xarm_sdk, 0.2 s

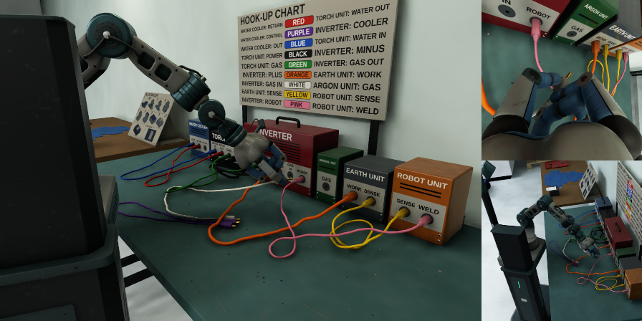R 83 -533 98, -18 -67 -72, -97 25 1, 11, tips 0 -15 157, -12 0 129, 0 16 156, 24 0 97. Base. Camera -663 -192 391, 92 -28 -28, -30 -95 -2
arm.set_servo_cartesian([82.7, -533.0, 97.8, 179.5, -44.2, -104.4])
arm.set_gripper_position(61)
arm.move_thumb(0.0, -14.6, 156.8)
arm.move_index(-11.7, 0.0, 129.1)
arm.move_middle(0.0, 15.9, 155.8)
arm.move_ring(23.6, 0.0, 96.9)
base.move(0.0, 0.0, 0.0)

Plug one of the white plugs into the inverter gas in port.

arm.set_servo_cartesian([90.3, -550.0, 96.7, 180.5, -44.3, -98.0])
arm.set_gripper_position(0)
arm.move_thumb(0.0, -4.9, 151.9)
arm.move_index(-12.0, 0.0, 128.9)
arm.move_middle(0.0, 5.6, 151.1)
arm.move_ring(24.0, 0.0, 98.7)
